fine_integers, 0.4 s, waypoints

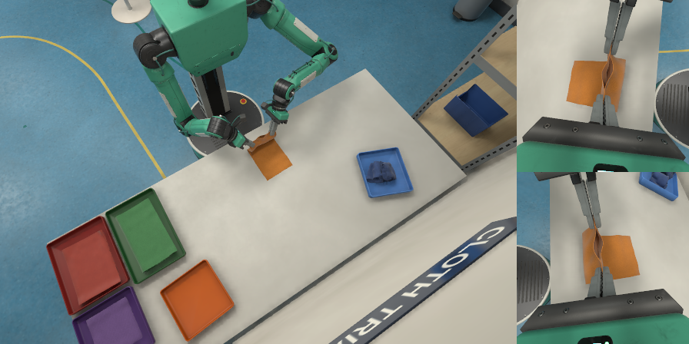R 518 -57 883, 30 55 -78, 93 1 37, 2. L 516 53 884, 32 -47 -82, -93 -1 -36, 2. Base. Camera 1022 -309 2015, -31 17 -94, 52 85 -1
51836,-5654,88325,-18781,-21172,-9775,223,51629,5258,88395,19775,-21535,8990,221,0,0,0

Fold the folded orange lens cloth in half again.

54726,-5609,88894,-19076,-20091,-6902,168,54575,5328,89065,19718,-20337,6445,121,-2,-5,-2
